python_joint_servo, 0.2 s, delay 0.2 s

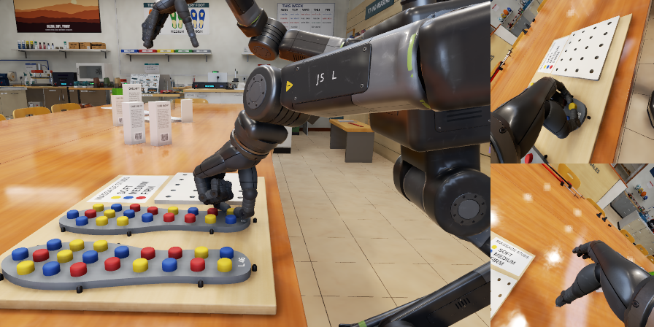R joints 112 27 -64 85 -113 102 -129, 582 -117 323, 0 0 -100, 100 0 0, 96, tips 15 -12 123, 21 106 124, 4 106 125, -13 107 122, -28 104 102. L joints 89 79 -94 131 67 -45 19, 403 235 18, 0 0 -100, -76 64 0, 5, tips 18 -32 106, 19 -59 107, 7 -45 62, -10 -43 56, -22 -41 51. Torso joints 181. Camera 346 770 230, 6 -97 -22, -100 -6 1
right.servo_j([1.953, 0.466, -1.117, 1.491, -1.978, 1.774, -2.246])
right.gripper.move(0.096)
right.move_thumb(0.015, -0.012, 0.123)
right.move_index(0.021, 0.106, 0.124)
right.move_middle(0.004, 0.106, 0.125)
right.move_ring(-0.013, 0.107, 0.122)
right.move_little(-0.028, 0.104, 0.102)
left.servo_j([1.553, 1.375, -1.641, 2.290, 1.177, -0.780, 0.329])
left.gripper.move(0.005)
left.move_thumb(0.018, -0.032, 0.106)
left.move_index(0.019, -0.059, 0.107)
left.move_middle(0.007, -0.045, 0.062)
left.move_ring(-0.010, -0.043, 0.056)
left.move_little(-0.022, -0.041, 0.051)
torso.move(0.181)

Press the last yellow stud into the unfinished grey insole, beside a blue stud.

right.servo_j([1.955, 0.465, -1.116, 1.491, -1.977, 1.775, -2.247])
left.servo_j([1.554, 1.375, -1.639, 2.293, 1.181, -0.789, 0.331])
left.gripper.move(0.008)
left.move_thumb(0.018, -0.030, 0.106)
left.move_index(0.018, -0.062, 0.107)
left.move_middle(0.007, -0.046, 0.062)
left.move_ring(-0.010, -0.043, 0.055)
left.move_little(-0.021, -0.041, 0.051)
